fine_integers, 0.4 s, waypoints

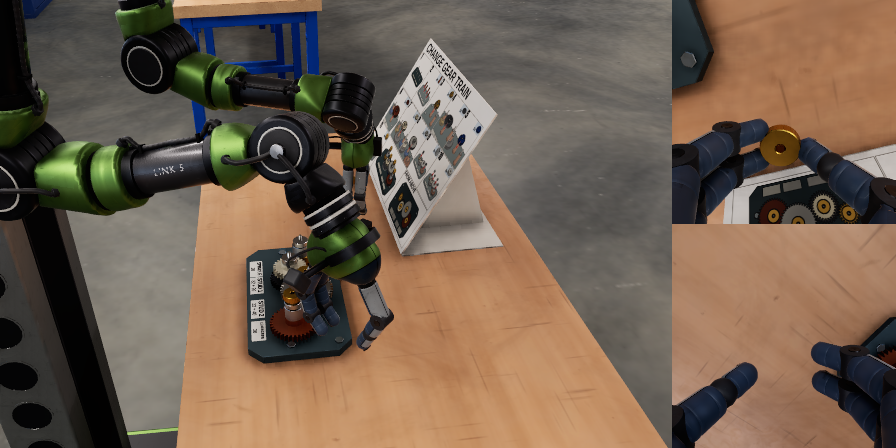R 391 -340 160, 0 0 -100, -72 69 0, 38, tips 0 -28 145, 12 27 146, -12 27 147. L 467 109 70, 0 0 -100, 33 94 0, 18, tips 0 17 144, 12 -19 147, -12 -17 146. Base. Camera 327 -951 698, 8 84 -53, 99 -10 -2
39098,-34001,16008,-12300,28905,-30,3794,0,-2773,14497,1152,2743,14618,-1151,2720,14693,46697,10926,7028,5213,30957,0,1843,0,1749,14444,1152,-1933,14654,-1151,-1675,14637,0,0,0

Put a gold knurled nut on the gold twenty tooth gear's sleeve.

39100,-34004,16015,-12299,28902,-33,3884,0,-2807,14496,1152,2740,14611,-1151,2751,14690,39949,4436,11707,5941,30976,-118,444,0,602,14011,1151,-963,14371,-1152,-777,14343,-3,0,0
